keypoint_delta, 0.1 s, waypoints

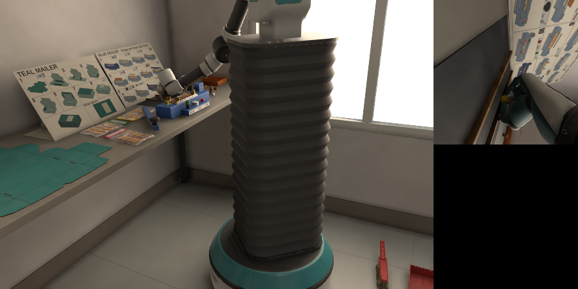R -263 481 1856, 42 64 65, -84 -1 55, 8, tips 17 30 107, 18 62 108, 6 44 64, -10 42 57, -22 41 52. Base. Camera 1277, -2 38 92, 100 5 0

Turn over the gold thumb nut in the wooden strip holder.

R507496509489510495503511486t501502498i501494497m500500501r501499500l500500500 B499500500
